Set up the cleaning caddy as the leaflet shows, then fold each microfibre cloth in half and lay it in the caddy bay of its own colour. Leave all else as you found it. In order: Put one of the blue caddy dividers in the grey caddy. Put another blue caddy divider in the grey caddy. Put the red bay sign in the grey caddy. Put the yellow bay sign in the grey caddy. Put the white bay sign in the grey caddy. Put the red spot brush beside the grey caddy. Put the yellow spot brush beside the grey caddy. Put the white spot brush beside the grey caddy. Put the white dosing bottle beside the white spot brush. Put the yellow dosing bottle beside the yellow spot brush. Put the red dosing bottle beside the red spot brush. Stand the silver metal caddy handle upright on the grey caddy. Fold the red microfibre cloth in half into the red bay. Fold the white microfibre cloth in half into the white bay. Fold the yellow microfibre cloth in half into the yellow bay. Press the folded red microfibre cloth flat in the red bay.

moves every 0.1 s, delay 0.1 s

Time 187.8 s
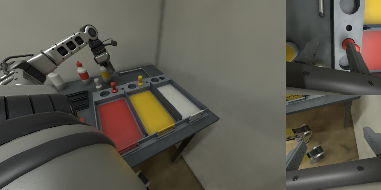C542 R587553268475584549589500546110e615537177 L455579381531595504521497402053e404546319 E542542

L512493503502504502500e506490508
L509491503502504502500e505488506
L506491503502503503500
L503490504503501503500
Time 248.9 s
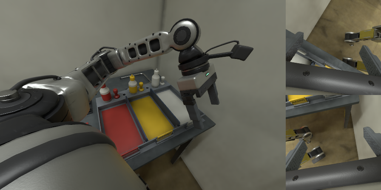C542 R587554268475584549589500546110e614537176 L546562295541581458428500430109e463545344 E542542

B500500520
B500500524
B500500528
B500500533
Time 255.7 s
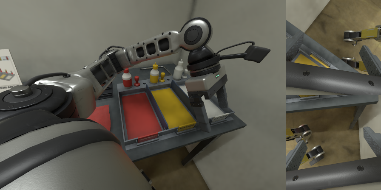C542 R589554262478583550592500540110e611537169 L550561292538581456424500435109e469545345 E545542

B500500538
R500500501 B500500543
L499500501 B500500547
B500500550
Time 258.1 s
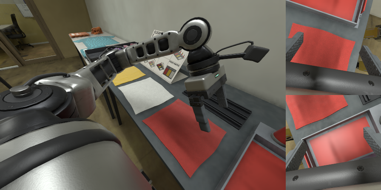C542 R589554262478583550591500540110e609537166 L550561292538581456424500435109e473545346 E545542

B500500588
B500500587
B500500586
B500500584
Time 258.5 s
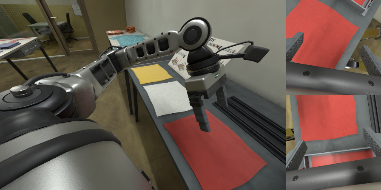C542 R589554262478583550591500540110e610537166 L550561292538581456424500435109e473545346 E545542

B500500583
B500500582
B500500580
B500500578
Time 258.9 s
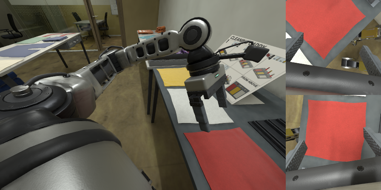C542 R589554262478583550591500540110e610537166 L550561292538581456424500435109e473545346 E545542

B500500576
B500500573
B500500570
B500500568
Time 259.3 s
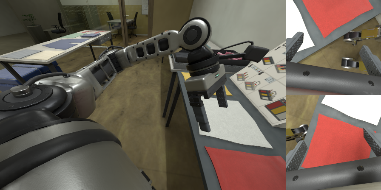C542 R589554262478584550591500540110e610537166 L550561292538581456424500435109e472545346 E545542

B500500565
B500500561
B500500558
B500500555
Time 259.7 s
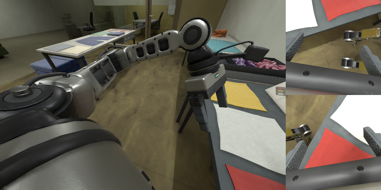C542 R589554262478584550591500540110e611537170 L550561292538581456424500435109e469545345 E545542

B500500551
B500500547
B500500543
B500500539
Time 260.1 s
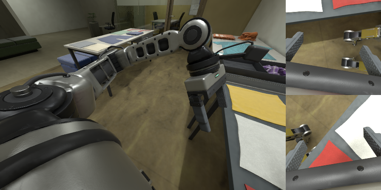C542 R589554262478583550592500540110e610537168 L550561292538581456424500435109e471545346 E545542

B500500535
R501500499 B500500531
B500500526
L501500499 B500500521
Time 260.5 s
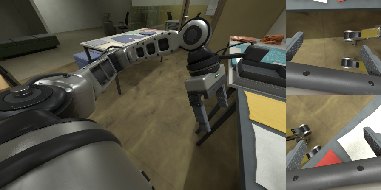C542 R589554262478583550592500540110e611537168 L550561292538581456424500435109e470545346 E545542

B500500517
B500500513
B500500509
hold
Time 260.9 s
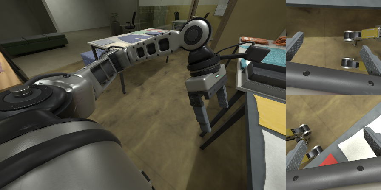C542 R589554262478583550592500540110e611537169 L550561292538581456424500435109e470545345 E545542

B493500501
B480500500
B464500500
B452500499
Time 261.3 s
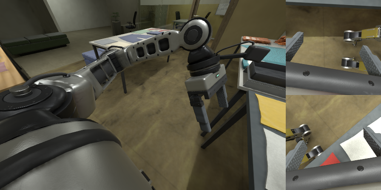C542 R589554262477584550591500540110e612537170 L550561292538581456424500435109e470545346 E545542

B445500499
B445500500
B452500500
B464500500
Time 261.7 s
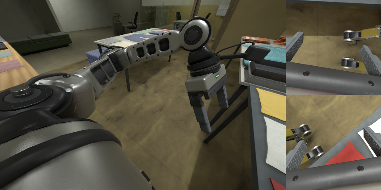C542 R589554262478583550592500540110e613537171 L550561292538581456424500435109e472545348 E545542

B479500500
B494500498
B501500490
B502500478
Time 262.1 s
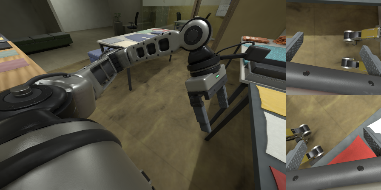C542 R589554262478583551592500540110e611537169 L550561292538581456424500435109e469545345 E545542

R500500499 B501500466
R500499498 B500500456
L501500499 B499500446
R500500499 B499500438
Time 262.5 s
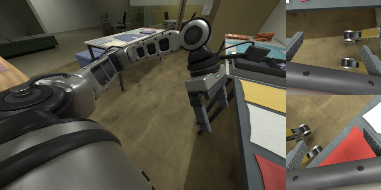C542 R589554262478583550592500540110e612537171 L550561292538581456424500435109e467545345 E545542

B500500431
B500500426
B500500422
R500500499 B500500421
